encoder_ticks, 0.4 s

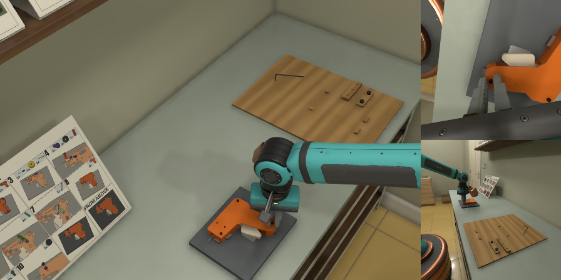R joints -34 -10 121 -1 69 74, 447 262 52, 0 -1 -100, 63 78 -1, 11. Camera -65 717 1060, 60 -34 -73, -53 -85 -4
1656,1932,3429,2042,2837,2887,11

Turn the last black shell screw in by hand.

1655,1931,3431,2039,2832,2209,11
